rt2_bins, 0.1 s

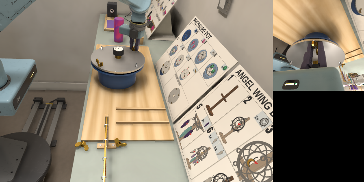R 664 124 133, 0 0 -100, 86 -50 0, 14. Base. Camera 565 -737 549, 11 79 -60, 99 -8 8

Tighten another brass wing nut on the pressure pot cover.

0 128 128 128 128 128 118 255 128 128 128
